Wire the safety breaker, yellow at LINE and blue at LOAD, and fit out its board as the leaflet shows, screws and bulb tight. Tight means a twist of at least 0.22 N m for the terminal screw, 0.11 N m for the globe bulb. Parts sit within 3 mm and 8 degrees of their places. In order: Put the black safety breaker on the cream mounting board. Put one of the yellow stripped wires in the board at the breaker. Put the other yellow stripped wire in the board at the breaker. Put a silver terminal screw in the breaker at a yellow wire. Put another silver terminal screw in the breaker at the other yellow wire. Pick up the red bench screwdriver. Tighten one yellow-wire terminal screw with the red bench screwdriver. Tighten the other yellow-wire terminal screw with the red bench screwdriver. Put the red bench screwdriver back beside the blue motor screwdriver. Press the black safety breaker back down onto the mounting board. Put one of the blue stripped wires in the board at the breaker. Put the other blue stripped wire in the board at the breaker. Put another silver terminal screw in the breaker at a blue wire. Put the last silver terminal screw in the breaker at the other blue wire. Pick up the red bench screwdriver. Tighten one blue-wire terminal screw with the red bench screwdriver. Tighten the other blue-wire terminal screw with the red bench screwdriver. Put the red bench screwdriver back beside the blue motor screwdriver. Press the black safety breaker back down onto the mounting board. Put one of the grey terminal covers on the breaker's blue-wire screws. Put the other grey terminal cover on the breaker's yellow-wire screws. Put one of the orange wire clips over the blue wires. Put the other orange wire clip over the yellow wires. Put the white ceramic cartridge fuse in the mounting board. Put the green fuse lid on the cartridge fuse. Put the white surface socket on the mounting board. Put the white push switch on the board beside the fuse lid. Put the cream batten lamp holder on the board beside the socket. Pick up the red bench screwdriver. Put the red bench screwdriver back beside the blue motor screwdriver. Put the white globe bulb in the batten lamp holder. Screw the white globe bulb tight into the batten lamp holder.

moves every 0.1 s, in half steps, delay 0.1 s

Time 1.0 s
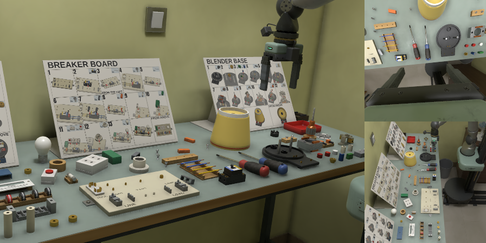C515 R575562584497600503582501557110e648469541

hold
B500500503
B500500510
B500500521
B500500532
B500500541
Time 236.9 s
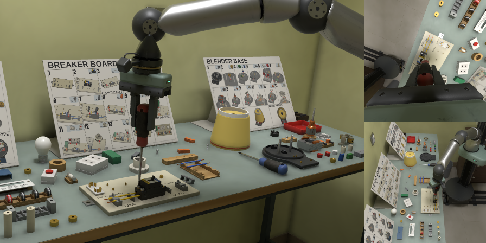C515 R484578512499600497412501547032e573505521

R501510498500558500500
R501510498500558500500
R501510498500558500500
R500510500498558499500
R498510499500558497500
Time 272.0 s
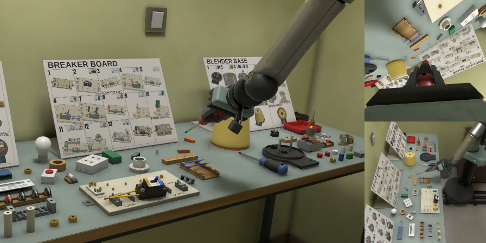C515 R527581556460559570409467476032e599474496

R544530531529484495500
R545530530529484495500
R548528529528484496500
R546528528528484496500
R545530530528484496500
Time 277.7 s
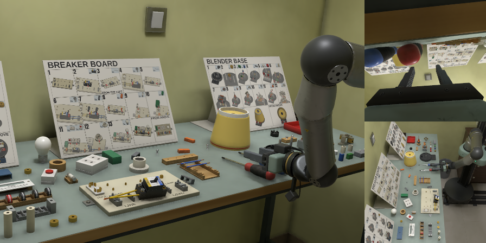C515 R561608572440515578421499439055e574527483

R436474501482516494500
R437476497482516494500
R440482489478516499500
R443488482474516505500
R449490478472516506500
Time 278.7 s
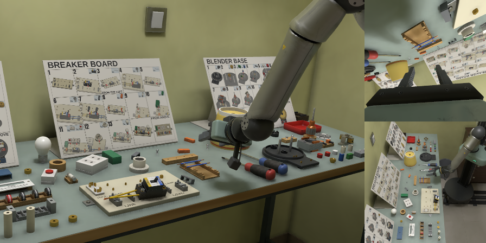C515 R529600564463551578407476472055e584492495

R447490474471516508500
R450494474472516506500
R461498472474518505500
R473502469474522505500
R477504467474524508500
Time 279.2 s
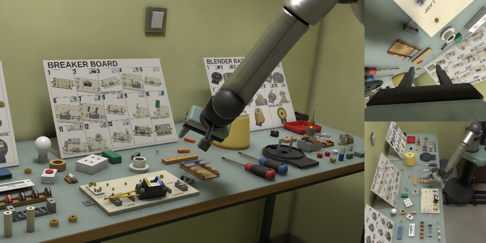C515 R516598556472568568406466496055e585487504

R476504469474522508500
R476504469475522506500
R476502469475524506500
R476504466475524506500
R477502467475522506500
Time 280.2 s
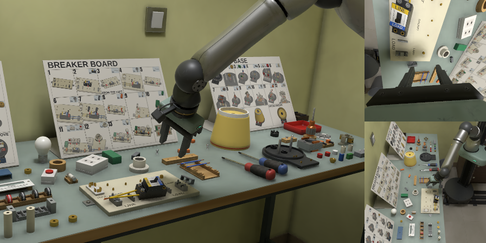C515 R502599538486592538422466553055e581490519

R479508461477522500500
R481508460478522499500
R479508461478524499500
R478510460478522499500
R479508461478522499500
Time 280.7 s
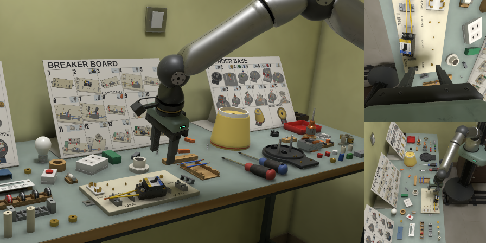C515 R496601527493598520436480575055e577498523

R481508460478524499500
R481508460480524500500
R481508460480522500500
R481506463480520500500
R487504477487512497500
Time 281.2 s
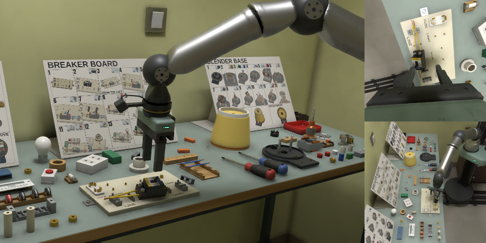C515 R490603516496600502454497589055e573506525

R495500494496504499500
hold
hold
R500502500500500500491
R502504497505500504500
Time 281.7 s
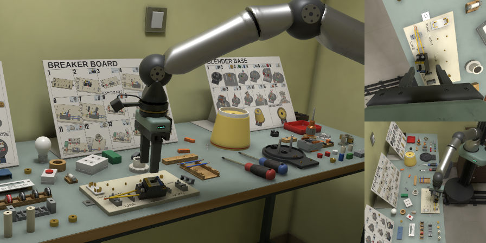C515 R489603515497600498458501591050e572509525

R504506495509498505500
R505504494511498506500
R504504495511498506500
R505504496511498506500
R506508495509498505500
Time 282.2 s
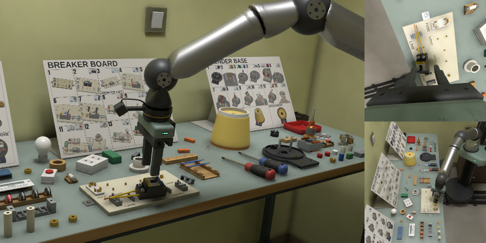C515 R490604513492599506457491590046e573506522

R505506496511498506500
R505504496511498506500
R505504494511498506500
R504506495512498504500
R504506495512498504500
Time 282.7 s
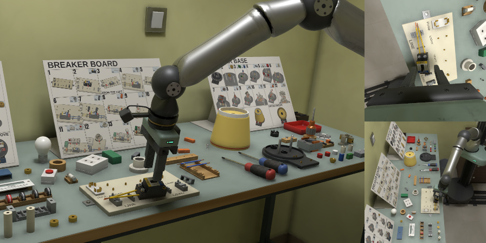C515 R492606512487598516456480587046e574503516

R506506495509498505500
R506504495509498505500
R505504496511498506500
R504506495511498506500
R502506497
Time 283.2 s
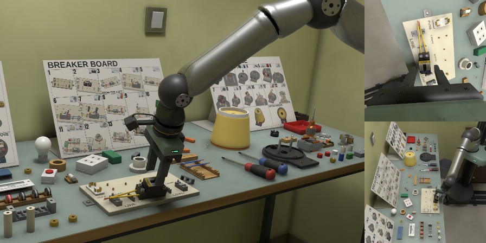C515 R493608511482595525455469584046e575501509

R500510500
R499512504
R498510503
R498510503
R498512503
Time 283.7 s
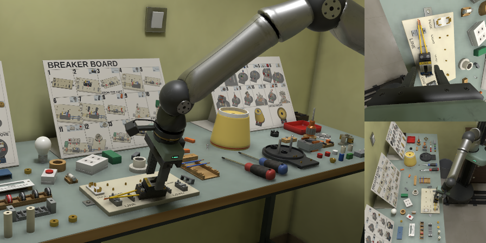C515 R493610511481595527455468583046e575503507

R498512503
R498510503
R499510504
R499510504
R499510504
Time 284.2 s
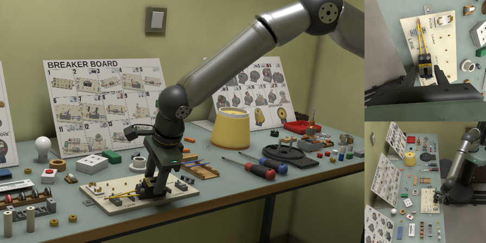C515 R492613512481595527455468583046e574505508

R498510503
R498510503
R498512503
R498512503
hold
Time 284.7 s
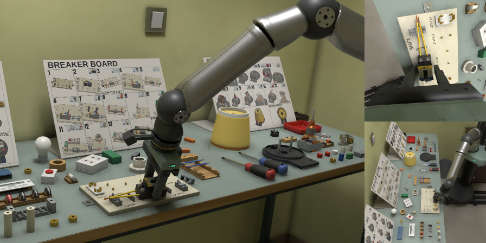C515 R492617513481595527455468583046e573507508

hold
hold
R500500500
R500500500500500500494
hold
R499500502
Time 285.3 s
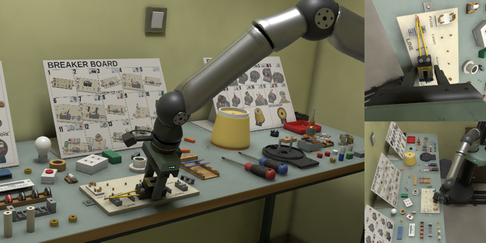C515 R492617513481595527455468583046e573508508

hold
hold
R500500500500500500460
hold
hold
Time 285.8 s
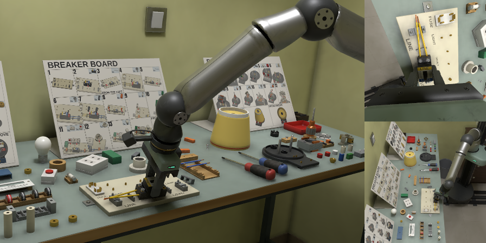C515 R492617513481595527455468583032e573508508

hold
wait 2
R500498500498498499500
R500498500492496497500
R500498503489496494500
R499498504488494493500
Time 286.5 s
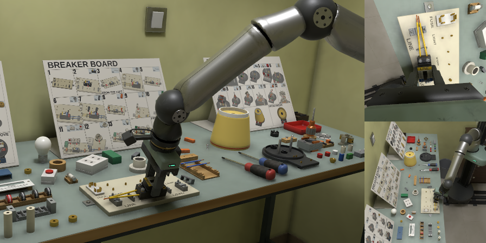C515 R492617513483596523453471583033e573508510

R499498502489494491500
R499498502489494491500
R497498500486494492500
R498498503486494492500
R499498502488494493500
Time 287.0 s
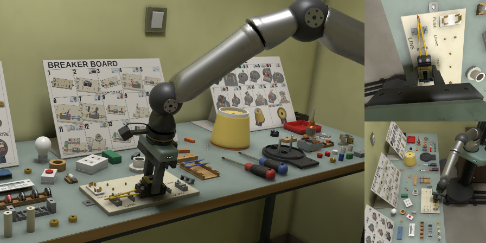C515 R491616514489599511446485583033e571510519

R499500502488494493500
R500500503488494493500
R500500503488494493500
R499498502489494494500
R499498502
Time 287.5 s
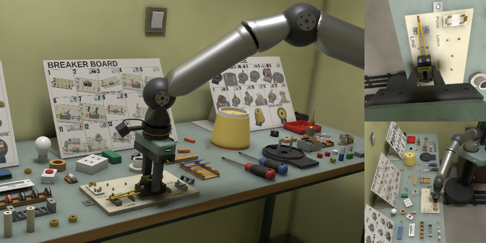C515 R491616515496600499441498581033e570513526

R499500502498500499500
hold
hold
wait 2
R501502498
R501502498501500498500
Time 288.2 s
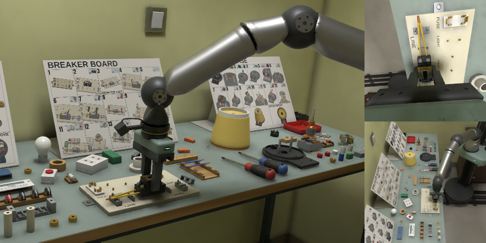C515 R491616515497600497441500580033e570515528

R500502500
R500502500
R500502500
R500502500
R500502500
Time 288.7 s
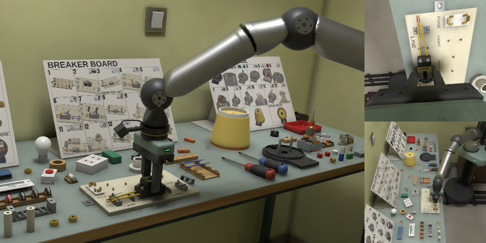C515 R491617515498600498441500580033e570516527

R500502500
R500502500
R500502500
hold
R500502500
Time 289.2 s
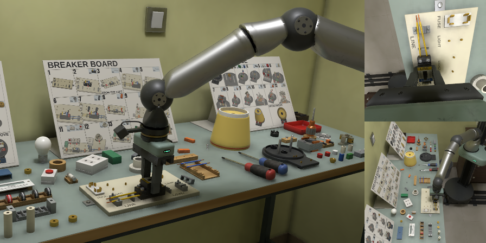C515 R491618515497600498441500580033e569516527

hold
R499502502
hold
R499502502
hold
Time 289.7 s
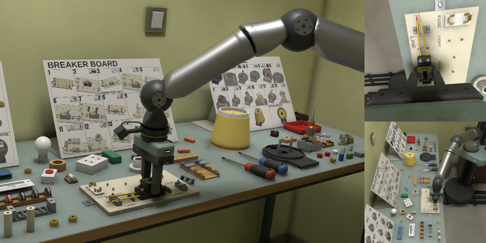C515 R491618515498600497440501580033e569516527

R499504502
hold
R499506502
hold
hold
R499504502
R499502502500500500514
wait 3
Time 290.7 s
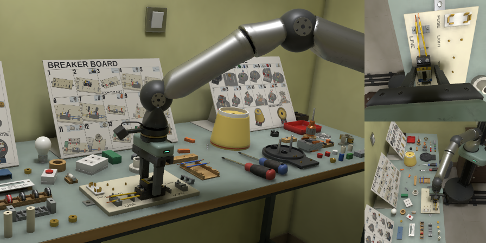C515 R491618515498600497440501580047e569517528

R498496499
R498476496
R496456495
R496446495
R490452493499500502471
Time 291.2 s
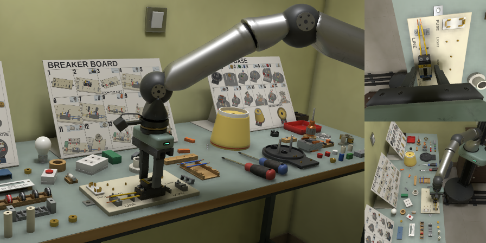C515 R490612514497600497440501580047e570514527

R467472480494500511500
R444496467487500520500
R432506460482502524500
R431504459480502525500
R431504459482500527500
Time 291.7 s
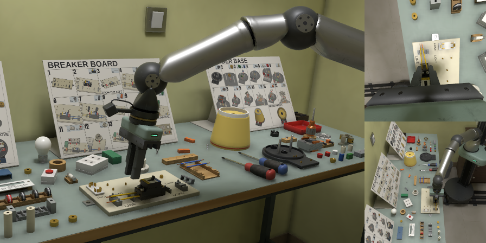C515 R478607507483598487441500581018e570515527

R435502460483500525500
R460500477489500514500
R486500492495500506500
hold
hold
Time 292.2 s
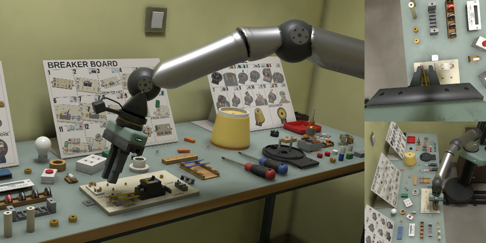C515 R467607500470593478441500581018e568523526

R500502500500500500514
R498504499
R497510498499500502500
R495512496
R496512499499500502500
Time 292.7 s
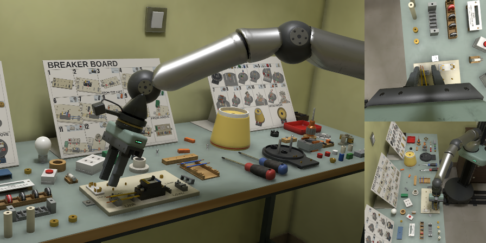C515 R467609500469592477441500581032e568524526

R496510499498500503500
R496510499
R497512498499500502500
R496512495499498502500
R497510498
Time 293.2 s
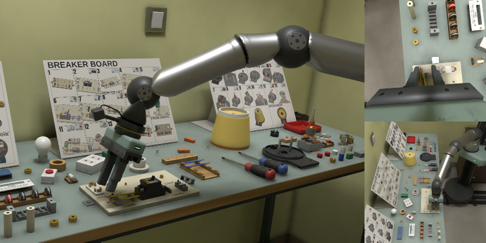C515 R466612499468591476441500581032e567526527

R496510499499500502500
R496512499
R497512500500500503500
R500510500
R500508500
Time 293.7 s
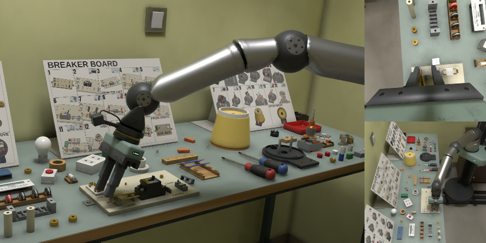C515 R465615499466591475440500580032e567529526

R500510500
R500512500
R500508500
hold
hold
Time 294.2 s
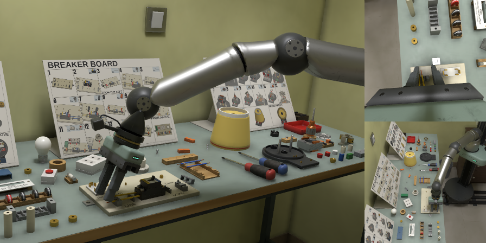C515 R465617499466591475440500580032e566530526

R500500500500500500494
hold
R500500500500500500495
hold
R500498500500500500496
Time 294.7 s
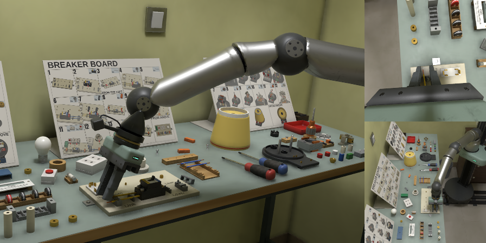C515 R465617499466591475440500580021e566531526

hold
R500500500
R500502500498500499496
hold
R499500502500500500500
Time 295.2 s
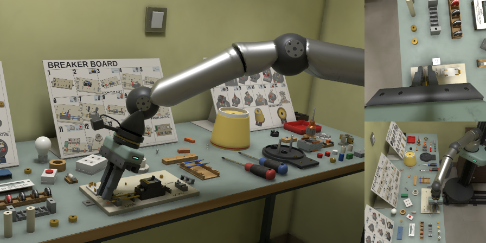C515 R465617499466591474440500580013e566531526

R500500500502500501497
R500500500
hold
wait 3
R500500500498500499503
R500500500500500500503
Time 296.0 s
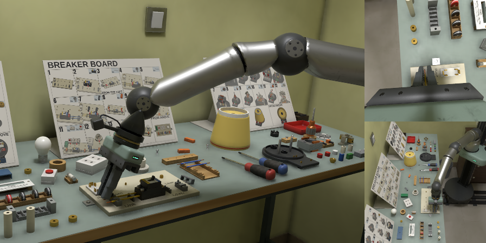C515 R465617499466591475440500580009e566531526

R500500500500500500496
hold
hold
hold
hold
R500486500
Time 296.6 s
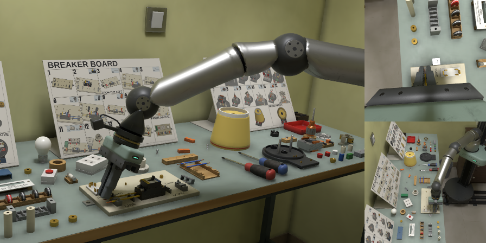C515 R465617499466591475440500580006e566531526

R500470503500500500509
R504456508
R507450513
R507446518
R508450519
